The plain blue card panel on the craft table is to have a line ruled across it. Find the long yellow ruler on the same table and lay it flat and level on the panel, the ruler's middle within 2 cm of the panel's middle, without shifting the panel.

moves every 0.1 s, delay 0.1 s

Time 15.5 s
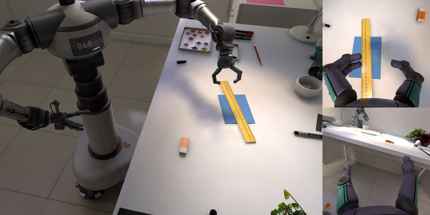C545 R435660395600507502503472404083t500450596i508549597m492549597e380606374 L557642420509573433401512499044t500528584i508473584m492473585e523604495

hold
hold
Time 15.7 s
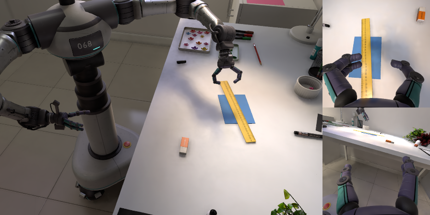C545 R435660395600507502503472404083t500450596i508549597m492549597e380606374 L557642420509573433401512499044t500528584i508473584m492473585e523604495

hold
hold
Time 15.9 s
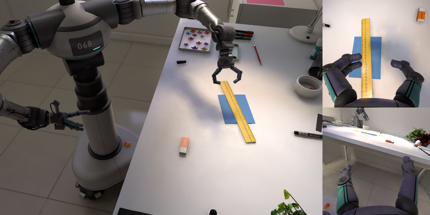C545 R435660395600507502503472404083t500450596i508549597m492549597e380606374 L557642420509573433401512499044t500528584i508473584m492473585e523604495

done
